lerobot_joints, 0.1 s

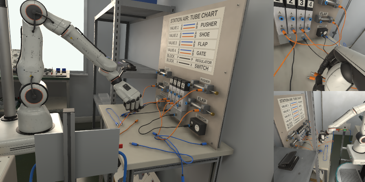R joints 1 -4 133 -62 34 103, 563 -70 930, 26 17 -95, 44 -90 -4, 0, tips 25 52 154, 26 78 156, 10 65 88, -15 61 79, -31 60 72. Torso joints 463. Base. Camera 74 -988 1311, 46 85 -24, 88 -46 8
{"j1.pos": 0.7, "j2.pos": -3.6, "j3.pos": 133.2, "j4.pos": -61.6, "j5.pos": 34.3, "j6.pos": 103.0, "grip.pos": 0, "thumb_x.pos": 24.8, "thumb_y.pos": 52.1, "thumb_z.pos": 153.9, "index_x.pos": 26.1, "index_y.pos": 77.7, "index_z.pos": 156.3, "middle_x.pos": 9.5, "middle_y.pos": 64.5, "middle_z.pos": 88.4, "ring_x.pos": -14.5, "ring_y.pos": 60.9, "ring_z.pos": 79.1, "little_x.pos": -31.1, "little_y.pos": 59.6, "little_z.pos": 71.9, "t1.pos": 463.1, "forward.pos": 0.0, "left.pos": 0.0, "turn_left.pos": 0.0}

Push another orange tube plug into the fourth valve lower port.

{"j1.pos": 4.5, "j2.pos": -3.5, "j3.pos": 124.4, "j4.pos": -48.3, "j5.pos": 44.3, "j6.pos": 89.2, "grip.pos": 0, "thumb_x.pos": 25.8, "thumb_y.pos": 64.1, "thumb_z.pos": 148.9, "index_x.pos": 28.1, "index_y.pos": 66.7, "index_z.pos": 150.3, "middle_x.pos": 9.5, "middle_y.pos": 64.5, "middle_z.pos": 88.4, "ring_x.pos": -15.0, "ring_y.pos": 61.5, "ring_z.pos": 78.7, "little_x.pos": -30.1, "little_y.pos": 58.8, "little_z.pos": 72.7, "t1.pos": 463.1, "forward.pos": -0.1, "left.pos": 0.1, "turn_left.pos": 0.0}
